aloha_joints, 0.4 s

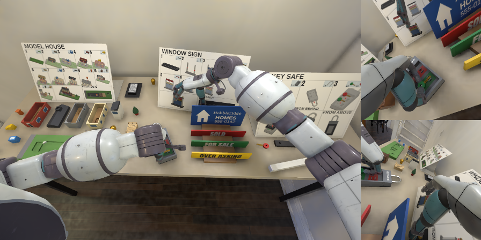R joints 70 21 -60 85 77 -65 -38, 700 107 100, 1 8 -100, 7 99 8, 119, tips 21 -14 152, 30 130 154, 6 130 154. L joints 34 48 -52 134 15 -99 77, 437 181 25, -20 2 -98, -93 -31 19, 7, tips 25 -38 134, 27 -75 136, 9 -56 78. Torso joints 511. Base. Head 14 54. Camera 165 18 691, 57 14 -81, 25 -97 0
[0.601, 0.844, -0.901, 2.343, 0.262, -1.731, 1.348, 0.06, 0.025, -0.038, 0.134, 0.027, -0.075, 0.136, 0.009, -0.056, 0.078, 1.217, 0.366, -1.039, 1.486, 1.349, -1.127, -0.672, 1.00, 0.021, -0.014, 0.152, 0.030, 0.130, 0.154, 0.006, 0.130, 0.154, 0.511, 0.000, 0.000, 0.000, 0.249, 0.947]

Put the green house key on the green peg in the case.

[0.601, 0.844, -0.901, 2.344, 0.262, -1.731, 1.348, 0.09, 0.025, -0.035, 0.134, 0.026, -0.078, 0.136, 0.009, -0.056, 0.080, 1.217, 0.366, -1.039, 1.486, 1.349, -1.127, -0.672, 1.00, 0.021, -0.013, 0.152, 0.030, 0.130, 0.154, 0.006, 0.130, 0.155, 0.511, 0.000, 0.000, 0.000, 0.249, 0.946]
